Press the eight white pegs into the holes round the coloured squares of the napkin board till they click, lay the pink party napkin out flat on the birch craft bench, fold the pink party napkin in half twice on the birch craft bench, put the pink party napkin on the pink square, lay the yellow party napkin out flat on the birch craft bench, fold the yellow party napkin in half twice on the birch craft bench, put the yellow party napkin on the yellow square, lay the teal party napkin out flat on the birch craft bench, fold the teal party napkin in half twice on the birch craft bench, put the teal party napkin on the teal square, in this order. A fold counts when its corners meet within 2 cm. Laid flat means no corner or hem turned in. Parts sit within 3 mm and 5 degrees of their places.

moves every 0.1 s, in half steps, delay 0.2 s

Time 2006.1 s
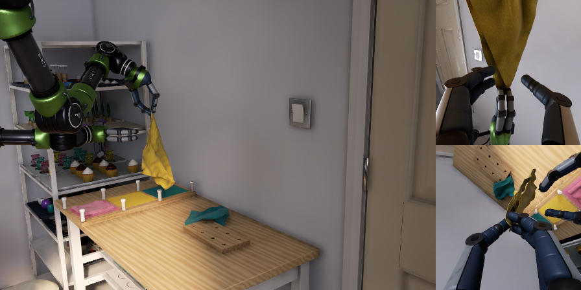C512 R442547623535593505408534519000t500497645i512507648m488511646e389540548 L425567623599504512488500599043t500531645i512470647m488470646e288550585

hold
hold
hold
hold
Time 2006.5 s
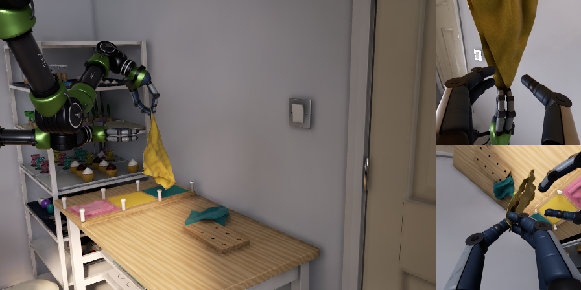C512 R442547624535593505408534519000t500497645i512507648m488511646e389540548 L425567623599504512488500599043t500531645i512470647m488470646e288550585

hold
hold
hold
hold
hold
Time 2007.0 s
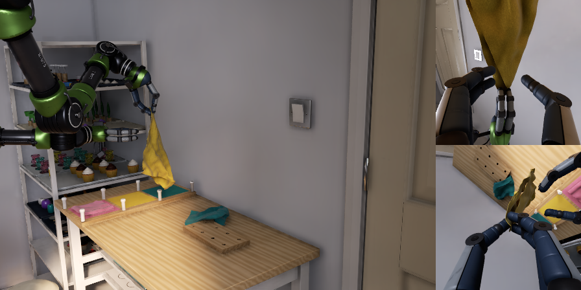C512 R442547624535593505408534519000t500497645i512507648m488511646e389540548 L425567623599504512488500599043t500531645i512470647m488470646e288550585

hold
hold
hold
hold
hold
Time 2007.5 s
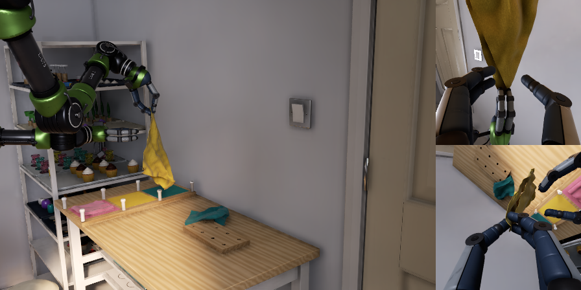C512 R442547624535593505408534519000t500497645i512507648m488511646e389540548 L425567623599504512488500599043t500531645i512470647m488470646e288550585

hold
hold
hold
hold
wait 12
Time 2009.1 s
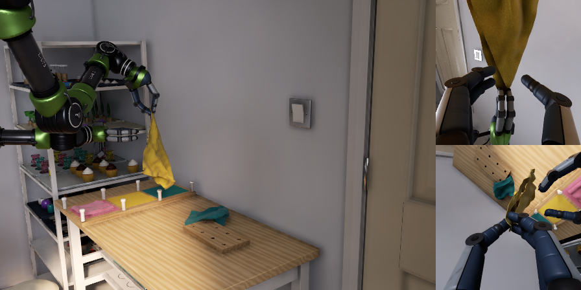C512 R442547624535593505408534519000t500497645i512507648m488511646e389540548 L425567623599504512488500599043t500531645i512470647m488470646e288550585

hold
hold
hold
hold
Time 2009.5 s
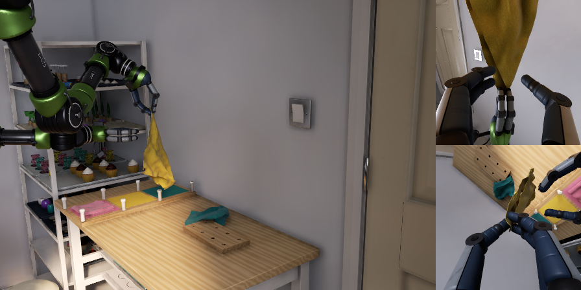C512 R442547624535593505408534519000t500497645i512507648m488511646e389540548 L425567623599504512488500599043t500531645i512470647m488470646e288550585

L501500496496502501500
L503502496493502503500
L507502497489500506500
L511504498484500507500
L511504496482500507500
L511504496482502507500
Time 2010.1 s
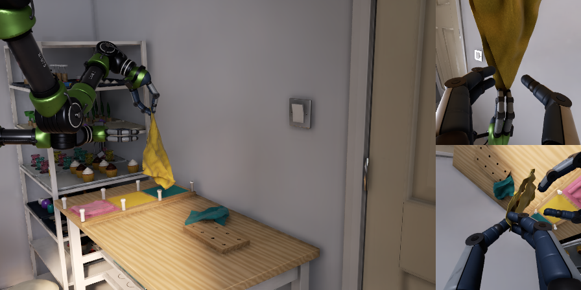C512 R442547624535593505408534519000t500497645i512507648m488511646e389540548 L425568623599505511488504599043t500531645i512470647m488470646e288550585

L511504494482502507500
L513504494482502507500
L513506494482502507500
L513506496482502507500
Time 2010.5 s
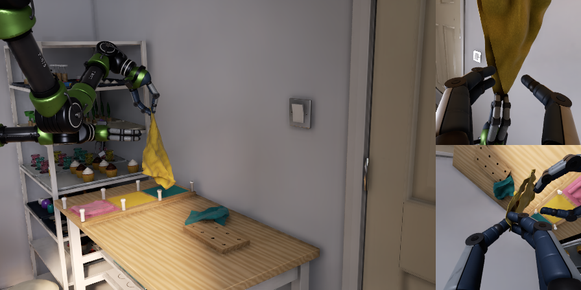C512 R442547624535593505408534519000t500497645i512507648m488511646e389540548 L427569623599510510489514598043t500531645i512470647m488470646e290550585

L513506496482500507500
L513504494484500507500
L516502493487502506500
L516502493491502504500
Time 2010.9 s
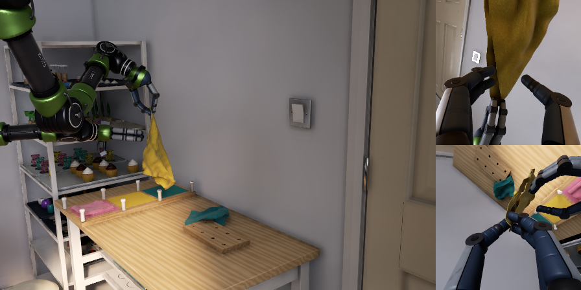C512 R442547624535593505408534519000t500497645i512507648m488511646e389540548 L430570623599515508489523597043t500531645i512470647m488470646e292551585

L518500491
L520500492498500502500
L522498490
L520500492
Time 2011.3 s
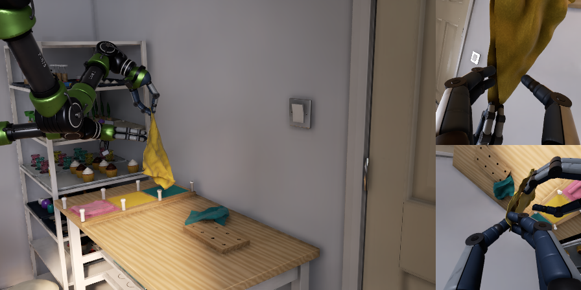C512 R442547624535593505408534519000t500497645i512507648m488511646e389540548 L432571622598518506489529595043t500531645i512470647m488470646e295551586

L516500491
L514500493
hold
hold
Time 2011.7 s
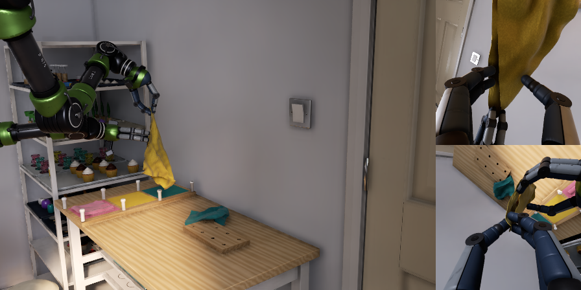C512 R442547624535593505408534519000t500497645i512507648m488511646e389540548 L436571621598518506488530595043t500531645i512470647m488470646e298552587

hold
hold
hold
hold
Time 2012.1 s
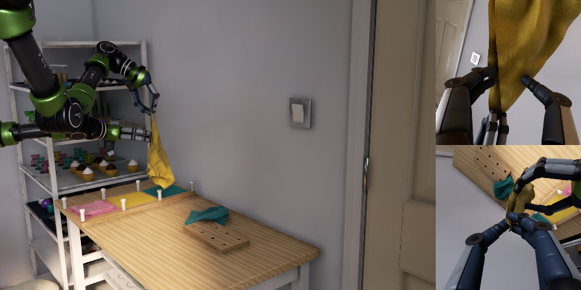C512 R442547624535593505408534519000t500497645i512507648m488511646e389540548 L437571621598518506488530595043t500531645i512470647m488470646e299552587

hold
hold
hold
hold
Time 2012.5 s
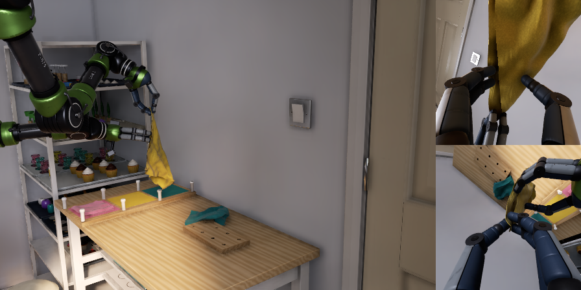C512 R442547624535593505408534519000t500497645i512507648m488511646e389540548 L437571621598518506488530595043t500531645i512470647m488470646e299552587

hold
hold
L502498498
L506498501
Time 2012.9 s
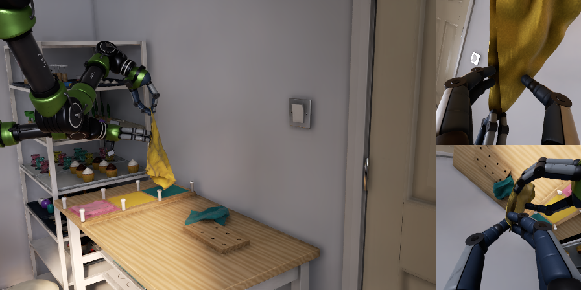C512 R442547624535593505408534519000t500497645i512507648m488511646e389540548 L437571621598518506488530595043t500531645i512470647m488470646e299552587

L509500504
L511500508
L508498510
L508498512
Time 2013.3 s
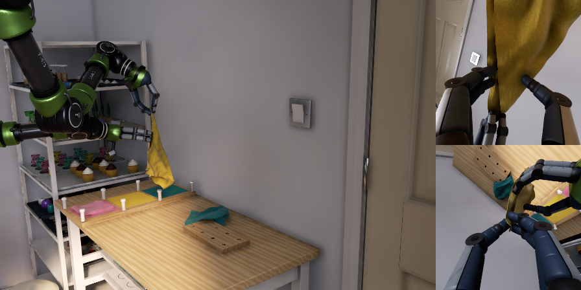C512 R442547624535593505408534519000t500497645i512507648m488511646e389540548 L438571621598518506488530595043t500531645i512470647m488470646e300552587

L506498513
L505498515
L503498515
L504498513
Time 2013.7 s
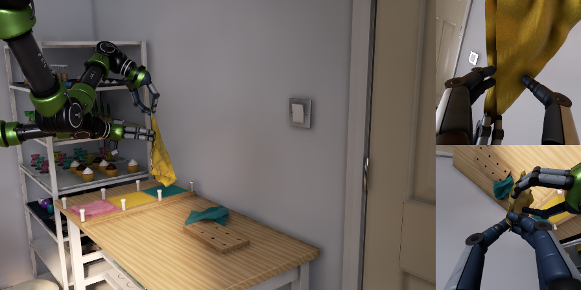C512 R442547624535593505408534519000t500497645i512507648m488511646e389540548 L440571624598518506488530595043t500531645i512470647m488470646e302553587

L502498511
L502498509
hold
hold
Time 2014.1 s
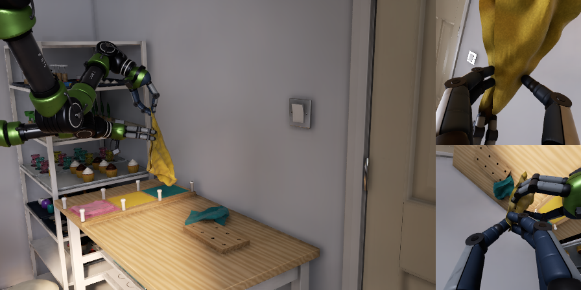C512 R442547624535593505408534519000t500497645i512507648m488511646e389540548 L440571626598518506488530595043t500531645i512470647m488470646e303553587

hold
hold
hold
hold
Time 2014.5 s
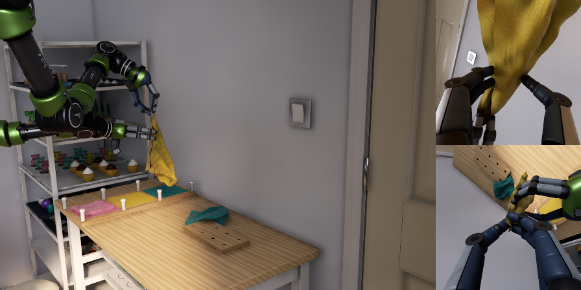C512 R442547624535593505408534519000t500497645i512507648m488511646e389540548 L440571627598518506488530595043t500531645i512470647m488470646e303553587

hold
hold
hold
hold
hold
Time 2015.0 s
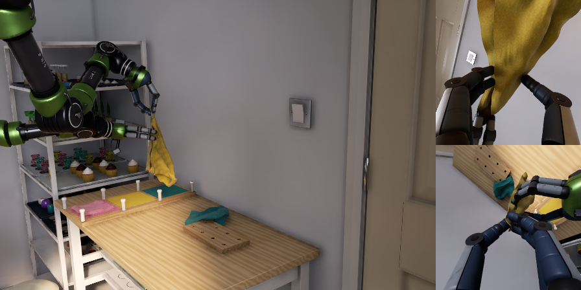C512 R442547624535593505408534519000t500497645i512507648m488511646e389540548 L440571627598518506488530595043t500531645i512470647m488470646e304553587

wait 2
L498502498500498500500
L497506495502496502500
L495512493502492502500
L496514491501490504500
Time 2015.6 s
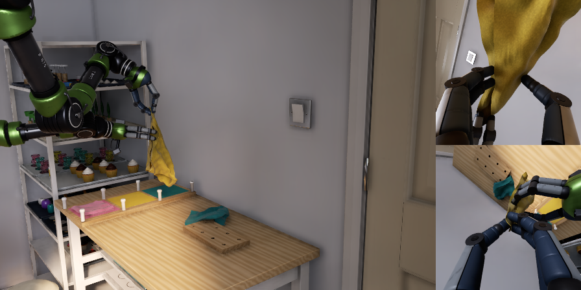C512 R442547624535593505408534519000t500497645i512507648m488511646e389540548 L440571627598518507488530595043t500531645i512470647m488470646e303553587

L494516491501488504500
L494516489503488505500
L494516489503488505500
L494516489504488503500
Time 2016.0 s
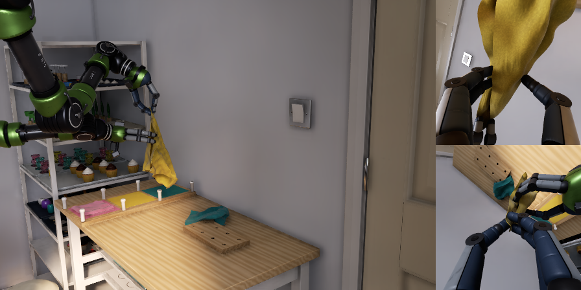C512 R442547624535593505408534519000t500497645i512507648m488511646e389540548 L440574626597520513482529594043t500531645i512470647m488470646e304553587

L494518491502488502500
L494518491501488504500
L494518491503488505500
L494516491503488505500
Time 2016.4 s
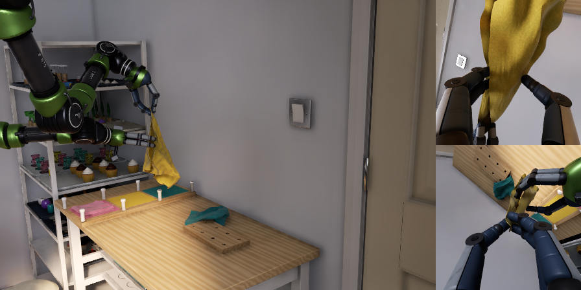C512 R442547624535593505408534519000t500497645i512507648m488511646e389540548 L439577625595522520474527593043t500531645i512470647m488470646e304553588

L496514491504490503500
L495510493502492502500
hold
hold
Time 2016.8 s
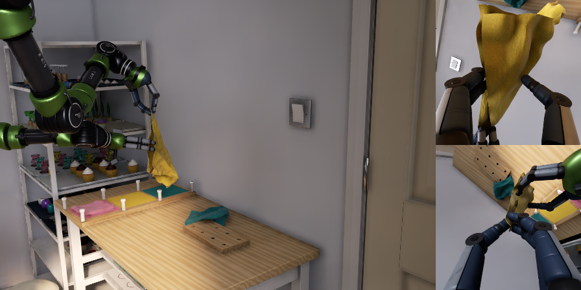C512 R442547624535593505408534519000t500497645i512507648m488511646e389540548 L438580624593524526468525591043t500531645i512470647m488470646e305553589

hold
hold
hold
hold
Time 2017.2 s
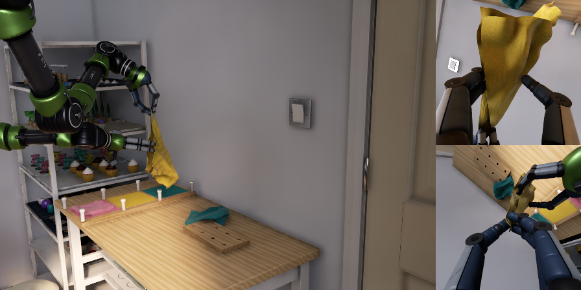C512 R442547624535593505408534519000t500497645i512507648m488511646e389540548 L438581624593524528467524591043t500531645i512470647m488470646e306553589

hold
hold
hold
hold
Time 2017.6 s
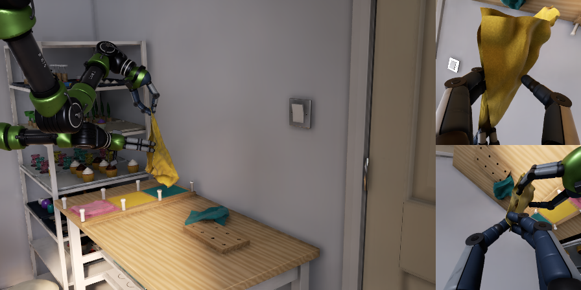C512 R442547624535593505408534519000t500497645i512507648m488511646e389540548 L438581624593525528467524591043t500531645i512470647m488470646e306553589

hold
hold
hold
L497502495502498500500
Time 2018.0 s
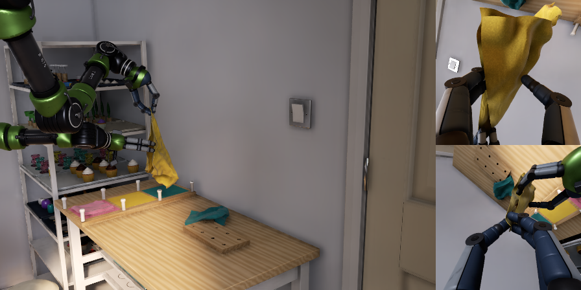C512 R442547624535593505408534519000t500497645i512507648m488511646e389540548 L438581624593524528467524591043t500531645i512470647m488470646e306553589

L495506493502496500500
L494510491504494499500
L494512489504492499500
L492516488506492499500
L492516488506490499500
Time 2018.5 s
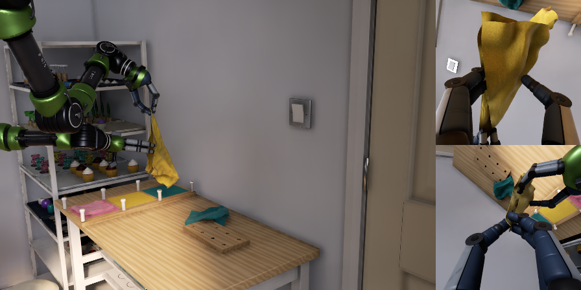C512 R442547624535593505408534519000t500497645i512507648m488511646e389540548 L437582623592524530464523591043t500531645i512470647m488470646e306553589

L493518486506490499500
L493518486506490499500
L491518486506492499500
L490518488506492499500
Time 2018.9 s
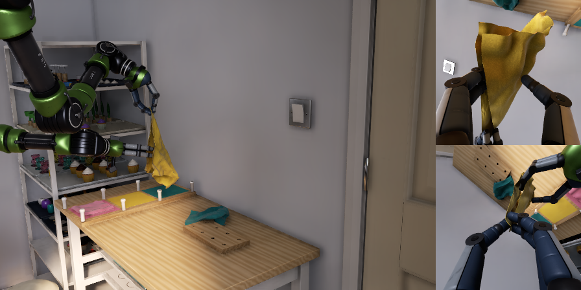C512 R442547624535593505408534519000t500497645i512507648m488511646e389540548 L436585621591522536459520589043t500531645i512470647m488470646e307553589

L490518488506492499500
L492516488506492499500
L492518488506490499500
L492516490
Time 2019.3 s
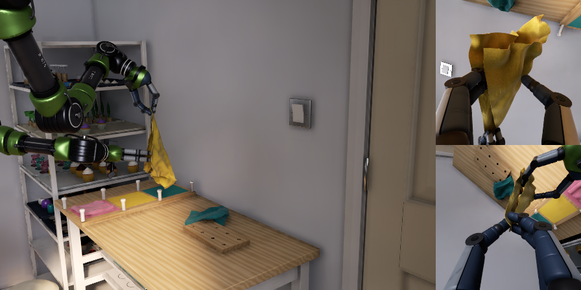C512 R442547624535593505408534519000t500497645i512507648m488511646e389540548 L434588620589521541455517588043t500531645i512470647m488470646e309553589

L492516490504492501500
L493512493504494501500
hold
hold
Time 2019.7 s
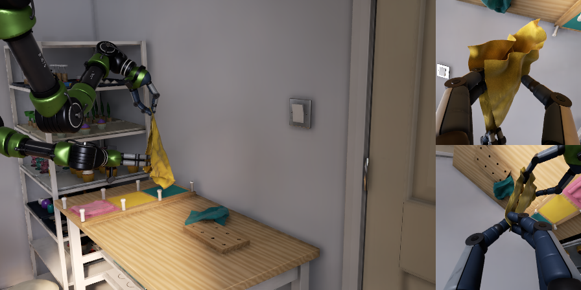C512 R442547624535593505408534519000t500497645i512507648m488511646e389540548 L433591618587519546451515586043t500531645i512470647m488470646e311553589

hold
hold
hold
hold
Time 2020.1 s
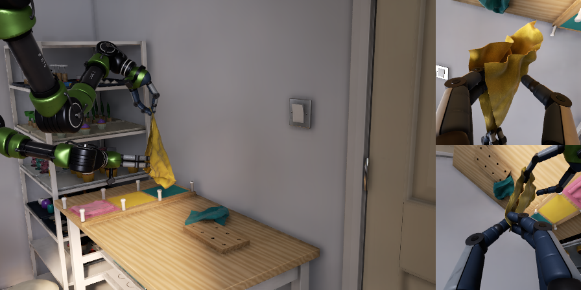C512 R442547624535593505408534519000t500497645i512507648m488511646e389540548 L433592618586519547450514585043t500531645i512470647m488470646e312553589

hold
L499502496
L499504496
L497508495
L497510495
L497510495
L498508498
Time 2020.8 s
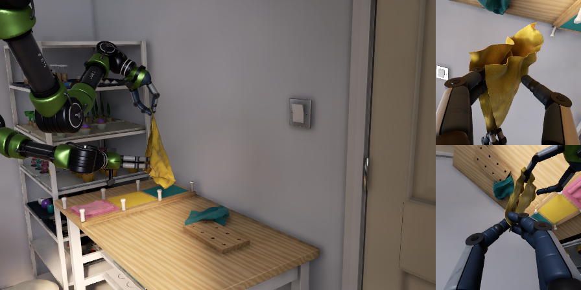C512 R442547624535593505408534519000t500497645i512507648m488511646e389540548 L433593618586519547450514585043t500531645i512470647m488470646e312553589

L498504498
hold
hold
hold
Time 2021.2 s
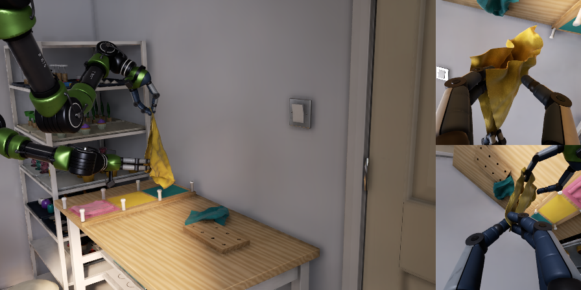C512 R442547624535593505408534519000t500497645i512507648m488511646e389540548 L433594618586519547450514585043t500531645i512470647m488470646e313553589

hold
hold
L502498492t500498500i500503500m500502500
L505498487t500496500i500505500m500505500
L507498483t500496500i500505500
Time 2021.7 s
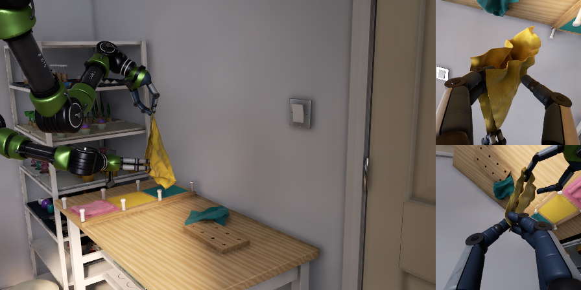C512 R442547624535593505408534519000t500497645i512507648m488511646e389540548 L433594618586519547450514585043t500531645i512470647m488470646e312553589

L508496481t500496500i500505500m500505500
L508496481t500496500i500505500m500504500
L507496483t500496500i500505500m500504500
L505498487t500496500i500505500m500504500
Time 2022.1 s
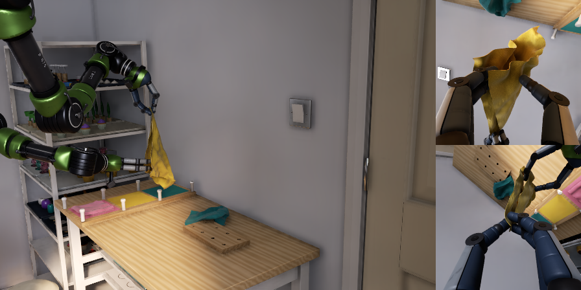C512 R442547624535593505408534519000t500497645i512507648m488511646e389540548 L434594616586519547450514585034t500527645i512475647m488475646e314553589

Lt500496500i500505500m500504500
Lt500496500i500505500m500504500
Lt500496500i500505500m500504500
Lt500496500i500505500m500504500
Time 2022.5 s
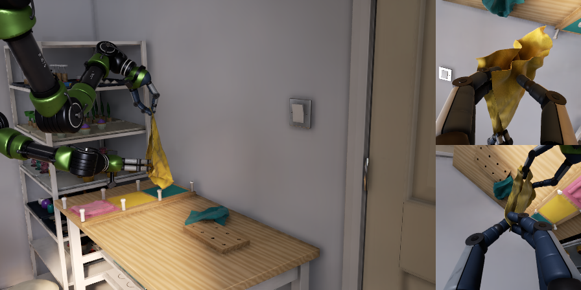C512 R442547623535593505408534519000t500497645i512507648m488511646e389540548 L435594614586519547450514585025t500522645i512481647m488479646e315553589

Lt500496500i500505500m500504500
Lt500496500i500505500m500504500
Lt500496500i500505500m500504500
Lt500496500i500505500m500504500
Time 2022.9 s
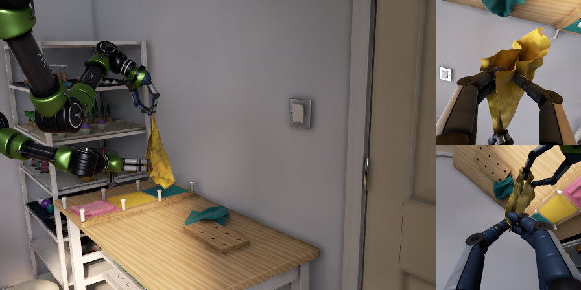C512 R442547624535593505408534519000t500497645i512507648m488511646e389540548 L435594614586519547450514585015t500517645i512487647m488484646e315553589

Lt500496500i500505500m500504500
Lt500496500i500506500m500504500
Lt500496500i500506499m500505500
Lt500496500i500506499m500505500
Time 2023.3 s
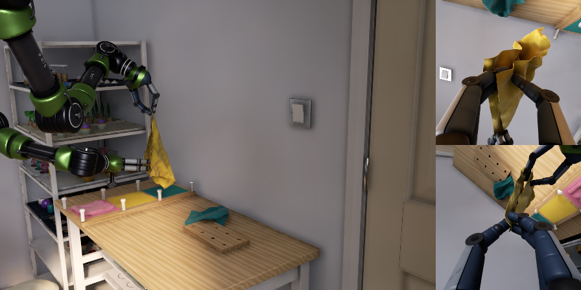C512 R442547624535593505408534519000t500497645i512507648m488511646e389540548 L435594614586519547450514585005t500513645i512492647m488488646e315553589

Lt500496500i500505500m500505500
Lt500495500m500505500
Lt500499500m500506500
Lt500499499m500507499
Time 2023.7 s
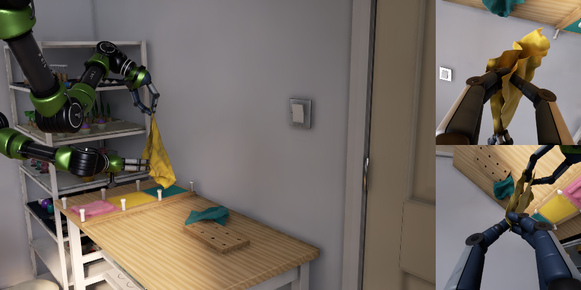C512 R442547624535593505408534519000t500497645i512507648m488511646e389540548 L435594614586519547450514585000t500510646i512496648m488492647e315553589

Lt500494497i500506497m500504498
Lt500489496i500509496m500505497
Lt500485494i500512495m500507496
Lt500485494i500512494m500509496
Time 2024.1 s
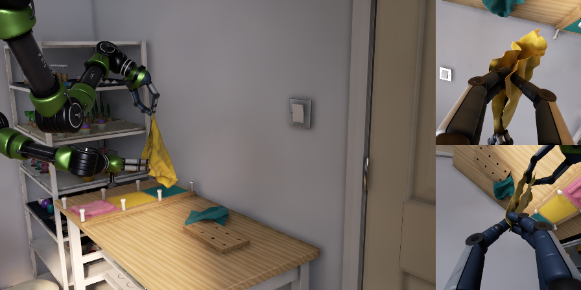C512 R442547624535593505408534519000t500497645i512507648m488511646e389540548 L435594614586519547450514585000t500512647i512496648m488496647e315553589

Li500513494
hold
Lm500508496
hold
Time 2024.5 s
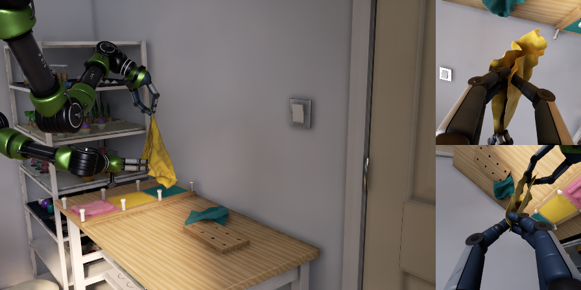C512 R442547624535593505408534519000t500497645i512507648m488511646e389540548 L435594614586519547450514585000t500510646i512496648m488496647e315553589

hold
hold
hold
hold
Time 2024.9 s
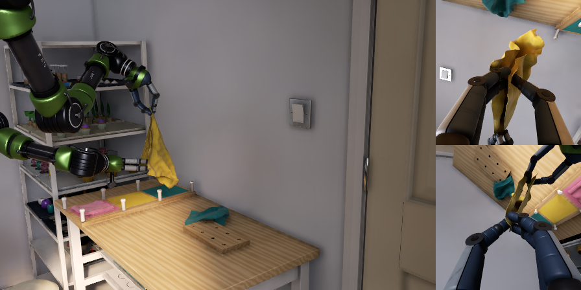C512 R442547624535593505408534519000t500497645i512507648m488511646e389540548 L435594614586519547450514585000t500510646i512496649m488496647e315553589

hold
hold
hold
hold
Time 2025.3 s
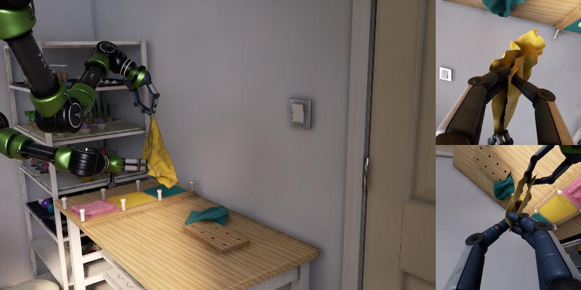C512 R442547624535593505408534519000t500497645i512507648m488511646e389540548 L435594614586519547450514585000t500510646i512496649m488496647e315553589

hold
hold
hold
hold
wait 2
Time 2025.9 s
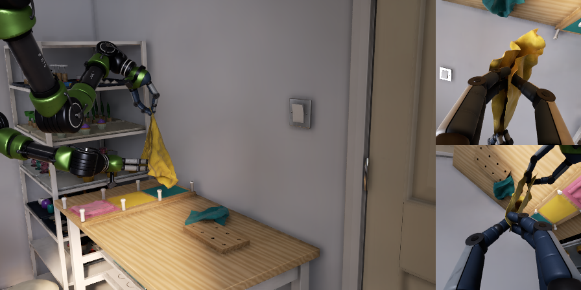C512 R442547624535593505408534519000t500497645i512507648m488511646e389540548 L435594614586519547450514585000t500510646i512496649m488496647e315553589

hold
R500500490502498500500 L496498501502504502500
R503502482504496501500 L491496504505508507500
R505504474506494501500 L486496507506512513500
R504504468506492501500 L484494507509516518500
R505504464505490503500 L484494509509518518500
R503506464507488504500 L484494511511520518500
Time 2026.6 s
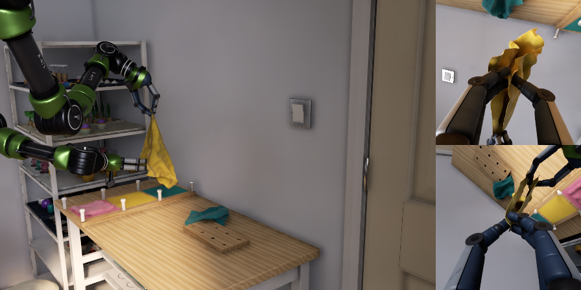C512 R442547622535593508407533518000t500497645i512507648m488511646e389541546 L434593614587521544453511587000t500509646i512496648m488496646e313553589

R505506462507488504500 L482494511510520520500
R505508464507490504500 L482492511510520520500
R505506464507490504500 L482490509508520520500
R503506464505490503500 L480490508509520518500
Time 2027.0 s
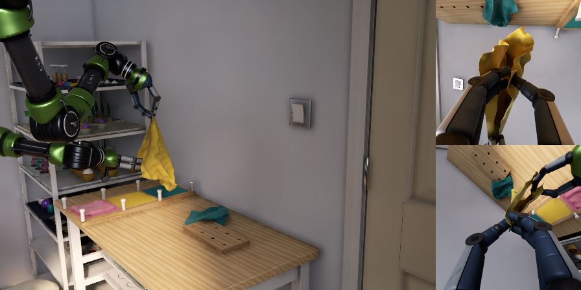C512 R443549616532594513406531513000t500497645i512507648m488511646e389545539 L431593616589530536462501592000t500509646i512496648m488496646e306553590

R501506462506490501500 L480488506511520518500
R500510459506490501500 L480488506511520518500
R500512457508490502500 L483488505510520520500
R500512457505490503500 L483488503510520520500
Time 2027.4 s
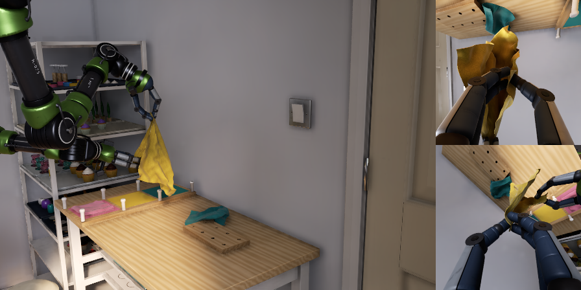C512 R444550611529594519404528509000t500497645i512507648m488511646e389548531 L428592618588538527474493596000t500509646i512496648m488496646e300552590

R500514457505490503500 L483486503510520520500
R498516459505490503500 L481484502511520518500
R498516459505490503500 L481482502511520518500
R496516458505490503500 L481482502509520518500
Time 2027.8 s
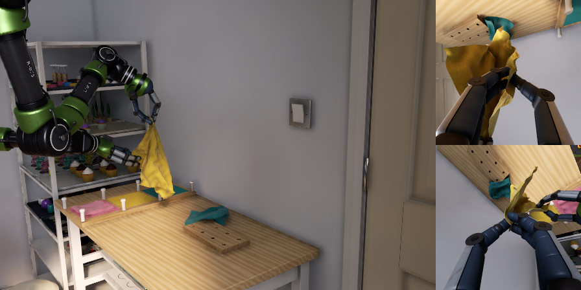C512 R444552604527593524404527504000t500497645i512507648m488511646e387550523 L426590618586548519486485598000t500509646i512496648m488496646e295552589

R498516459506490501500 L479482502508520520500
R498518459506492501500 L482480500510520520500
R496518460507492504500 L482480498510520520500
R493520462507492504500 L482480497510518520500
